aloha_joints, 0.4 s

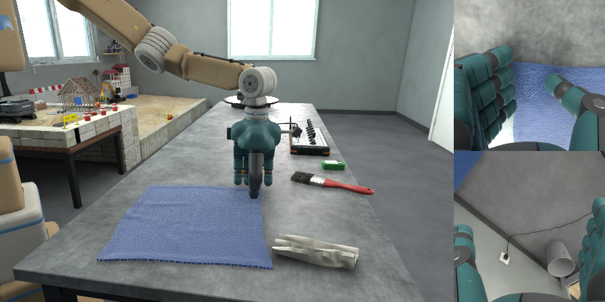R joints 51 13 53 15 -102 -83, 662 -242 178, 0 0 -100, 0 100 0, 156, tips 0 -96 181, 43 93 184, 14 93 184, -14 93 184, -43 93 184. L joints 18 45 54 44 -82 123, 450 615 33, -2 0 -100, 79 -61 -1, 42, tips 0 35 181, 43 -32 183, 14 -32 183, -14 -32 183, -43 -32 183. Torso joints 557. Camera 1003 144 368, -78 54 -32, 57 82 0
[0.321, 0.790, 0.946, 0.766, -1.431, 2.146, 0.27, 0.000, 0.035, 0.181, 0.043, -0.032, 0.183, 0.014, -0.032, 0.183, -0.014, -0.032, 0.183, -0.043, -0.032, 0.183, 0.889, 0.227, 0.931, 0.258, -1.782, -1.454, 1.00, 0.000, -0.096, 0.181, 0.043, 0.093, 0.184, 0.014, 0.093, 0.184, -0.014, 0.093, 0.184, -0.043, 0.093, 0.184, 0.557]

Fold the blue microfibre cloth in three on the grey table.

[0.331, 0.774, 0.911, 0.751, -1.406, 2.132, 0.27, 0.000, 0.035, 0.181, 0.043, -0.032, 0.183, 0.014, -0.032, 0.183, -0.014, -0.032, 0.183, -0.043, -0.032, 0.183, 0.893, 0.226, 0.923, 0.257, -1.780, -1.454, 1.00, 0.000, -0.096, 0.181, 0.043, 0.093, 0.184, 0.014, 0.093, 0.184, -0.014, 0.093, 0.184, -0.043, 0.093, 0.184, 0.557]
